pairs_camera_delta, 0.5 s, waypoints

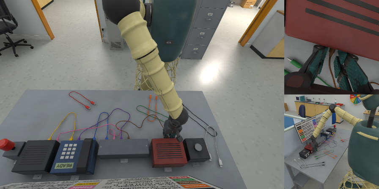R 153 246 762, -6 64 77, -100 0 -8, 23. Base. Camera 1593, 6 -64 -77

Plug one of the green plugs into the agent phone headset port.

position x=+1 y=-11 z=-6 rotation rx=-0.1 ry=-0.2 rz=-0.2 | base forward=+0 left=+0 turn_left=+0.0
